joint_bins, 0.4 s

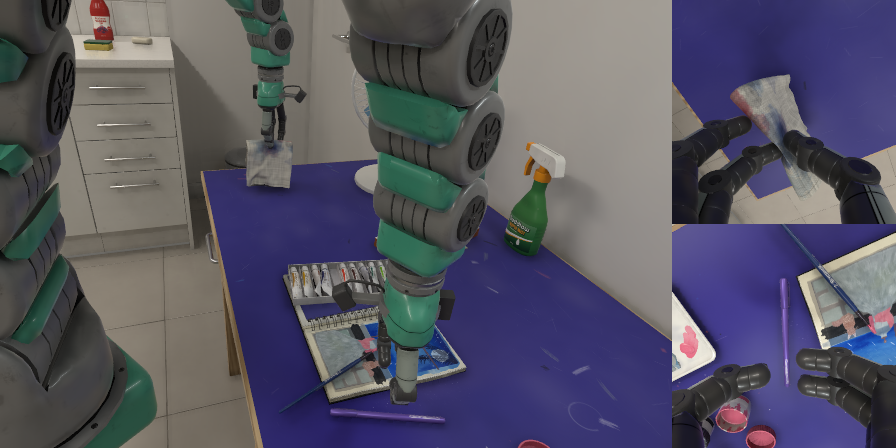R joints 39 5 14 34 -47 12 -43, 340 -473 80, 0 0 -100, 81 59 0, 19, tips 0 -19 129, 12 17 130, -12 18 131. L joints -5 17 -2 13 3 25 35, 734 117 127, 0 -1 -100, -89 -45 0, 12, tips 0 8 145, 12 -35 146, -12 -7 146. Camera -11 -615 498, 71 50 -50, 60 -80 7

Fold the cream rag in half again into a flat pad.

128 128 128 128 128 128 128 40 128 128 128 128 128 128 128 128 128 136 131 132 122 122 133 112 23 128 128 128 128 128 128 128 128 128
